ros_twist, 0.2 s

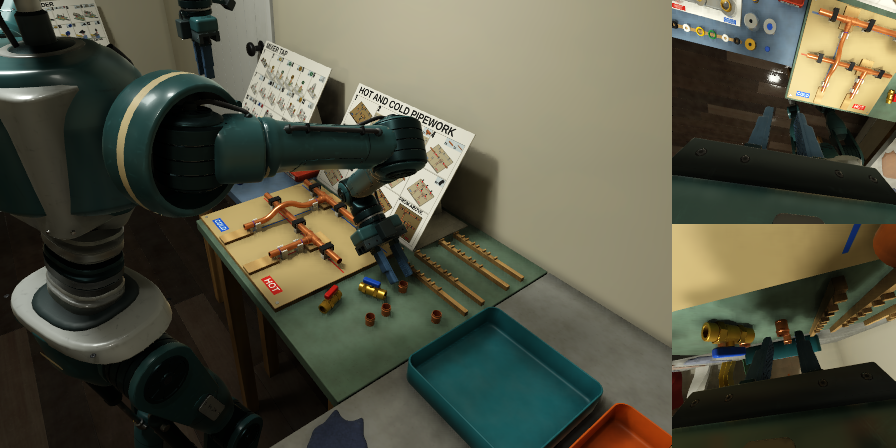R 395 -391 36, -31 -73 -61, 92 -39 0, 31. L 444 151 363, 0 0 -100, -40 -92 0, 30. Base. Camera -301 -658 683, 70 43 -58, 53 -85 1

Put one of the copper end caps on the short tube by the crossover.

right_twist: {linear: {x: -0.004, y: -0.007, z: -0.027}, angular: {x: -0.06, y: 0.02, z: 0.00}}
right_gripper: {position: 0.031}
left_twist: {linear: {x: 0.000, y: 0.000, z: 0.000}, angular: {x: 0.00, y: 0.00, z: 0.00}}
left_gripper: {position: 0.030}
cmd_vel: {linear: {x: 0.000, y: 0.000}, angular: {z: 0.00}}
